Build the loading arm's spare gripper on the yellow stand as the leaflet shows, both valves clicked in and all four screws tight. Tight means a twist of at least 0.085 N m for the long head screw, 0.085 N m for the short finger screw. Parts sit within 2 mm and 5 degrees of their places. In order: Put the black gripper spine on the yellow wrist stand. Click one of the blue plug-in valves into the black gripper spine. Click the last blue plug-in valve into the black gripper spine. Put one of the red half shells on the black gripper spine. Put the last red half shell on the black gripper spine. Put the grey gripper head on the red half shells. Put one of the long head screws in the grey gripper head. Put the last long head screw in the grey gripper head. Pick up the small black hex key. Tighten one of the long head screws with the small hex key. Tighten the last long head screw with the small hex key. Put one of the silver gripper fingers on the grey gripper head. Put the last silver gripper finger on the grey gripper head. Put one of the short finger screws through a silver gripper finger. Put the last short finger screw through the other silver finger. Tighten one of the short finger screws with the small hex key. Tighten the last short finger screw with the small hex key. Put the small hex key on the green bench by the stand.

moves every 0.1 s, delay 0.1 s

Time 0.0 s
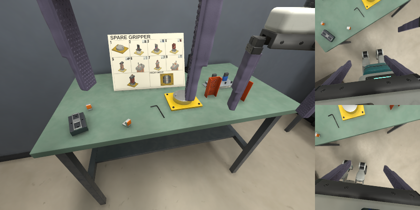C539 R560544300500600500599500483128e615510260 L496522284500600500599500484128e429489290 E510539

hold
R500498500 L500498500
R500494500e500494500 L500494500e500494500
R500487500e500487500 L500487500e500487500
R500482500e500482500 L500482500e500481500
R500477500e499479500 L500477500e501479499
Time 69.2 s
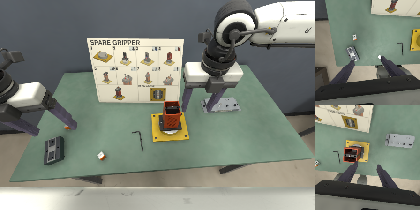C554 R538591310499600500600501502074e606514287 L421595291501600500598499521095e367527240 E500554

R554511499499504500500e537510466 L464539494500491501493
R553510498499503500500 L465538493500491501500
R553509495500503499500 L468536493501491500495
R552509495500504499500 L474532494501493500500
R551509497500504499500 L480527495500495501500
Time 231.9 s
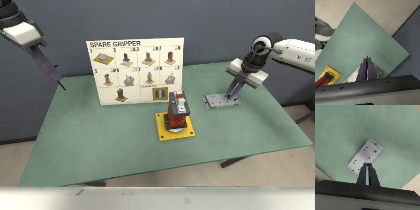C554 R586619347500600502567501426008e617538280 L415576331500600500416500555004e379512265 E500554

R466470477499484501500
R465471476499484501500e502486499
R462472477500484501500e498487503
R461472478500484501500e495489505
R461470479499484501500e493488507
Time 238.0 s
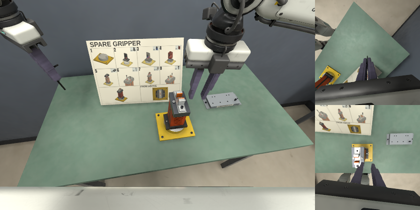C554 R536580316497600500600503496028e607520288 L415575331500600500416500555004e379512265 E500554

R540526521500514499500e518509486
R539524521500514499500
R538522521500514499500
R537522521500514500500
R538524520500515500500
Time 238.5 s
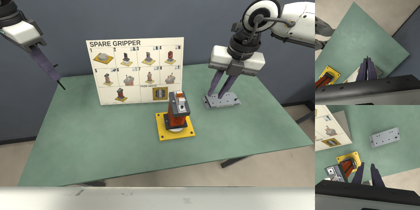C554 R558593328498600500595502469025e617526280 L415575331500600500416500555004e379512265 E500554

R539525520501515499500
R540525521501514499500
R540524521500514499505
R540524521500514499500
R539524521501514499500
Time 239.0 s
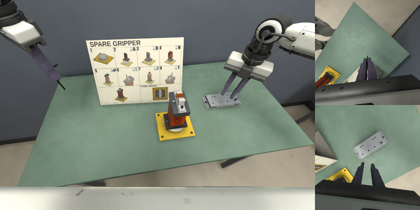C554 R579607339499600500583501445025e620532277 L415575331500600500416500555004e379512265 E500554

R538524523501514499500
R537522524500514499497
R531520520500512499500
R523519514501508499500
R513517508501504499500
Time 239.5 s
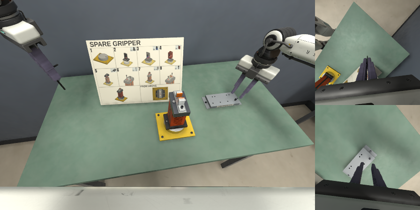C554 R599619351500600499566499425029e617538280 L415575331500600500416500555004e379512265 E500554

R506514503501502500500
R501508501e499500502
R500503500
hold
hold
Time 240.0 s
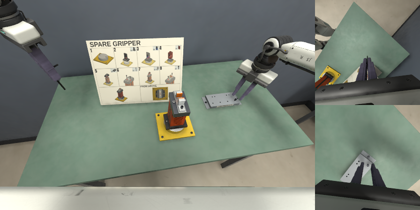C554 R603625353500600500563500423028e615540281 L415575331500600500416500555004e379512265 E500554

hold
R500505499
R501511499
R501512499
R500509500500501500500
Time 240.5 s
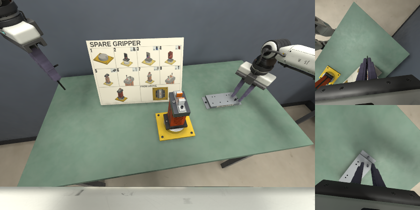C554 R603629353500600500563500422028e615541281 L415575331500600500416500555004e379512265 E500554

hold
hold
R500500499501500500472
hold
R500500500
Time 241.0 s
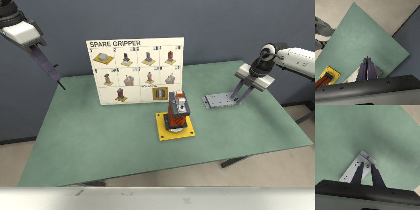C554 R603630352500600501563501422028e615542281 L415575331500600500416500555004e379512265 E500554

hold
hold
hold
R500499500
R500492500
R500484500
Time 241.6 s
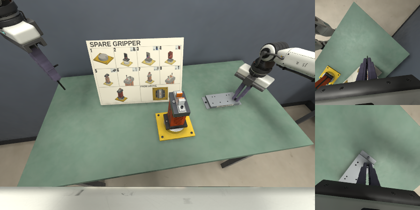C554 R603630352500600501563501422008e615542281 L415575331500600500416500555004e379512265 E500554

R500482500
R500485500
R500492500499500500500
hold
hold
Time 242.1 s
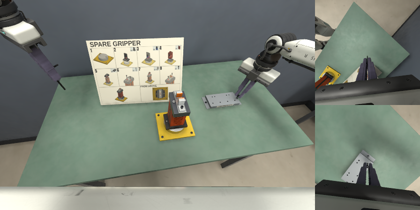C554 R603623353500600501562500422008e616539280 L415575331500600500416500555004e379512265 E500554

hold
R490493497500496500500
R478486494500492500500
R467478491500488500500
R460474488500486500500
